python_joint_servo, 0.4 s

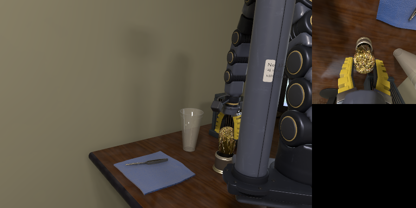R joints -19 10 2 31 -9 8 62, 319 104 131, 0 1 -100, 60 80 1, 44. Camera -459 189 429, 94 18 -28, 19 -98 3
arm.servo_j([-0.326, 0.183, 0.040, 0.547, -0.159, 0.136, 1.075])
arm.gripper.move(0.044)

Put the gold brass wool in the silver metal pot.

arm.servo_j([-0.326, 0.224, 0.029, 0.550, -0.148, 0.090, 1.077])
arm.gripper.move(0.039)
